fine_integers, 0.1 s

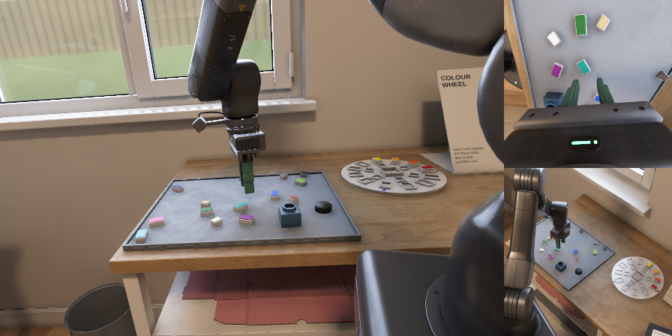R 439 343 65, 1 -1 -100, 89 46 0, 33. Base. Camera -145 159 312, 91 27 -32, 26 -96 -7
43939,34329,6487,16324,26704,-115,3329,0,0,0

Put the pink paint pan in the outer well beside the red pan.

40301,40200,6575,15963,27042,-66,3329,-13,19,1
